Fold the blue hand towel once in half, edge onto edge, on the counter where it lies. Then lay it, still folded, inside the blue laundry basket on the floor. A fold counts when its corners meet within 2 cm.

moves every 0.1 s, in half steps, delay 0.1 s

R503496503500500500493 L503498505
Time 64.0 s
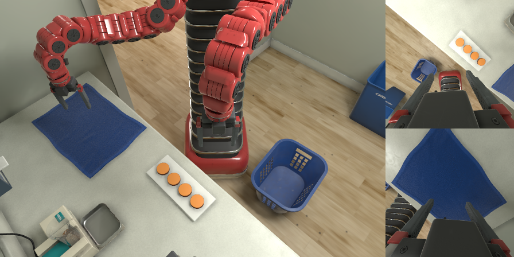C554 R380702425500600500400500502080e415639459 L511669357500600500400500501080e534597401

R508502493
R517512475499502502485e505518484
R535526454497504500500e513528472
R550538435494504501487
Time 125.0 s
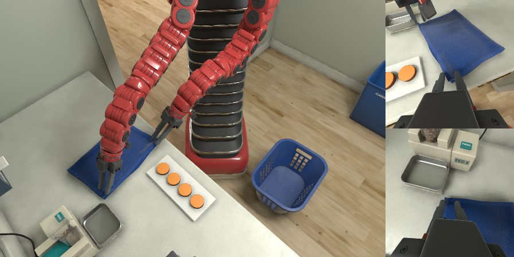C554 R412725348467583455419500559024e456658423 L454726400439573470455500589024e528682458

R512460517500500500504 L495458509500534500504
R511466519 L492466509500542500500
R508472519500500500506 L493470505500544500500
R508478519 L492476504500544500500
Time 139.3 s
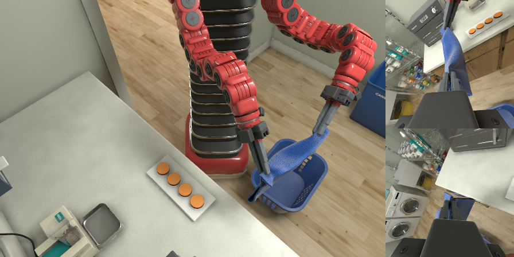C554 R547681339530569434429562533007e509657426 L592681371453558433449544574005e621661461

R607526556531498466500 L611526551477500500500
R598522569532496470500 L604522566483498496500
R592520580534492474500 L596518575489496491500e526510575
R590518589536486481500 L590516586498494483500
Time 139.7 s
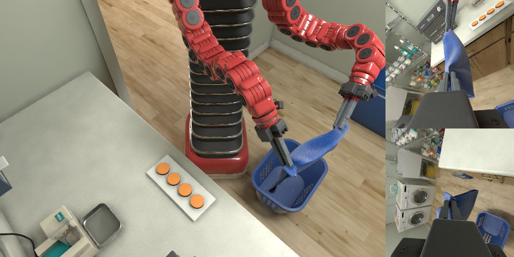C554 R567686350546573450442568545006e518656427 L614686382455550426450554568005e627668476

R587518593538482487500 L589516593505490478500
R588516597540480491500 L587514599509488474500
R587514602540478491500 L586514603511488473500
R587512602540478491500 L582512608511490473500
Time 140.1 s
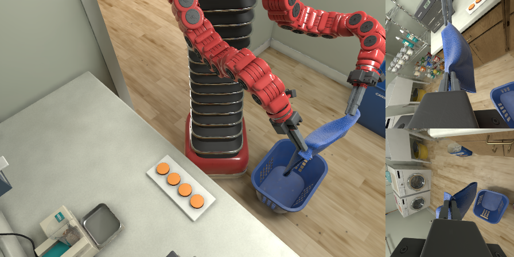C554 R583690367556579473441560554006e523652427 L629689399467558426453558567005e630664492

R585510605539478493500 L581510612511490473500
R582508605539478493500 L576508616511488473500e495470591
R581506607539478493500 L571508619511488473500e489466594
R578506604536480493500 L563508623510490475500e481478590
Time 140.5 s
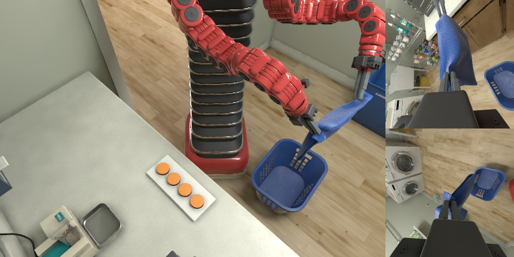C554 R597692382560580496436551558006e527648425 L641691416481567428457560567005e630661504

R573506603536480493500 L559506625509490476500e475492585
R572502605535480492490e525456472 L553504628509490476500
R566502603533482494500e534454474 L549504630510490478500
R560500598531484494500e544458481 L540504628509492479500e462502572
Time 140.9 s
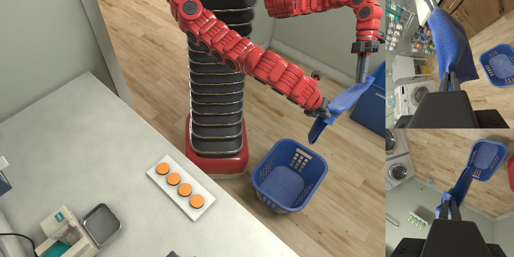C554 R612694403562575524430539559005e533640420 L653693440497573432462562568005e624657524

R555498591529486495500e550464489 L534502620509492482500e460508563
R545496572524490496500 L526500601507494485500e467506550
R533492555517492498500 L516498575504496488500
R518494532510496498500 L509498543
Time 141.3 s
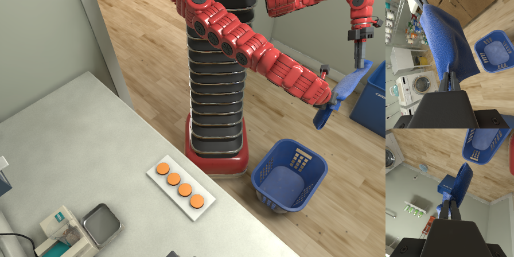C554 R621695416561569539426532560005e541635419 L658693458507576435465563569005e618658534

L501498521
L499498507501500498500
hold
hold
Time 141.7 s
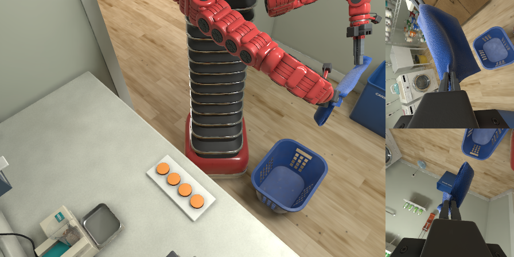C554 R622694417562568540426532560005e542635419 L658693460508576436466563570005e617657535

hold
L497496503
R492498504
R489498504 L495498503
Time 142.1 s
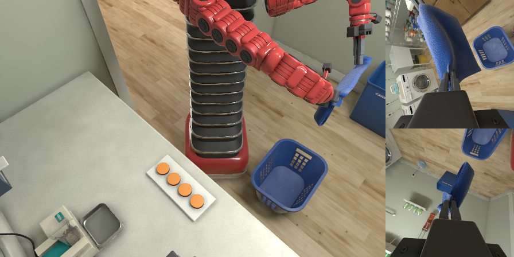C554 R622694418562568540426532560005e542635419 L658693460509576436466563570005e617657535

hold
hold
hold
hold
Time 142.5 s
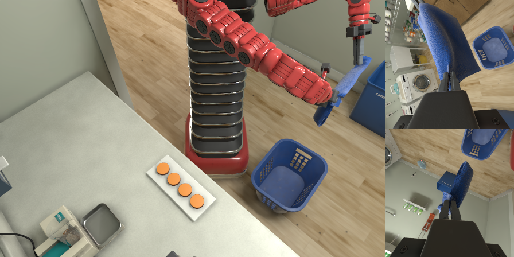C554 R621695418562568540426532560005e541636420 L658693460508576436466563570005e617657535

hold
hold
hold
hold
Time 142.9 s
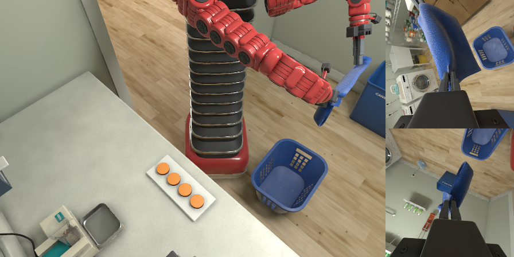C554 R622695418562568540426532560005e541636420 L658693460508576436466563570005e617657535

hold
hold
hold
hold
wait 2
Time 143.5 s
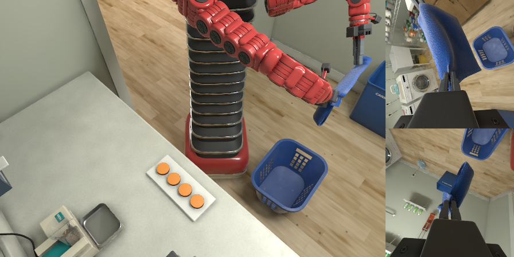C554 R622695418562568540426532560005e541636420 L658693460508576436466563570005e617657535

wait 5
R496500505 L497500503
R496508505e504506498 L497508503e500510500
R497516503e504516498 L497518503e500520500
R497526503e504526498 L499526502e503530500
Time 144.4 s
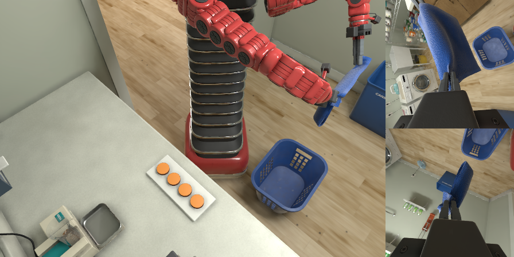C554 R622695418562568540426532560005e541636420 L658694460508576436466563570005e616658535

R496534502e504534498 L499534502e503538500
R496542502e504540498 L499542502e500544500
R496550502e506546499 L497552503e498550499
R497552503e506548499 L497552503e498550499
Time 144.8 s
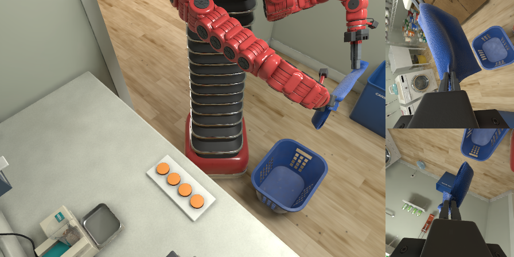C554 R622701418562568541426532559005e541642419 L658700460508576436466563570005e616664535

R497550503e504548501 L499550502e498550499
R497546503e503546500 L499544502e501548498
R496544502e503546500 L499544502e501548498
R495542503e503544500 L499542502e502546501
